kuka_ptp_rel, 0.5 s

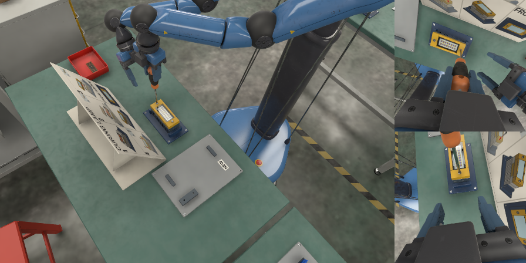R joints 26 21 67 32 -103 -113, 512 -296 952, 0 57 -82, 100 0 0, 68. L joints -43 47 51 0 -99 51, 521 -202 1074, -1 1 -100, 13 -99 -1, 31. Torso joints 845. Base. Camera 844 347 1824, -35 -34 -88, -76 65 5

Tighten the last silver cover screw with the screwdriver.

L: PTP_REL {A1 -0.23, A2 -0.34, A3 0.47, A4 -0.43, A5 0.15, A6 -28.11}
L: GRIP(0.5)
